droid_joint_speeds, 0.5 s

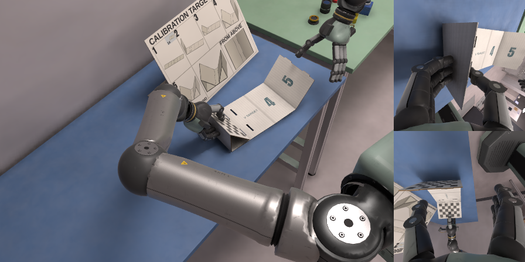R joints 112 58 -115 96 -64 34 -48, 539 -265 159, -3 47 -88, -100 -4 1, 126, tips 0 -75 145, 23 74 147, 0 74 147, -23 74 147. L joints 94 36 -114 84 -38 29 -122, 610 81 64, 0 -62 -79, 0 -79 62, 25, tips 0 22 145, 23 -20 146, 0 -20 147, -23 -20 147. Torso joints 666. Base. Camera -34 549 1020, 53 -33 -78, -58 -81 -6

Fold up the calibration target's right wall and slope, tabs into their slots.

[-0.33, 0.05, -0.01, -0.08, 0.29, -0.02, -0.07, 0.00, 0.000, 0.000, 0.000, 0.000, 0.000, 0.000, 0.000, 0.000, 0.000, 0.000, 0.000, 0.000, 0.00, 0.00, 0.00, 0.01, 0.00, 0.00, 0.00, 0.92, 0.000, -0.002, -0.002, 0.000, 0.000, 0.000, 0.000, 0.000, -0.002, 0.000, 0.002, -0.002, 0.000, 0.000, 0.000, 0.000]
